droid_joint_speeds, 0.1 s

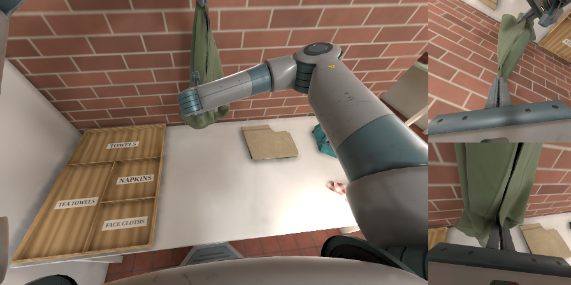R joints 94 13 -107 105 40 -96 115, 719 -49 1131, 76 -25 -60, -32 -95 0, 5. L joints 119 8 -83 79 73 -91 -75, 737 -44 1487, 70 0 -71, -40 82 -40, 3. Torso joints 850. Base. Head -7 51. Camera 134 -9 1570, 63 -7 -78, -11 -99 0

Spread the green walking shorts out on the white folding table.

[0.09, 0.24, 0.01, 0.36, -0.02, 0.12, -0.13, 0.95, 0.00, 0.00, 0.00, 0.00, 0.00, 0.00, 0.00, 0.98, 0.000, 0.000, 0.000, 0.00, 0.00, 0.00]
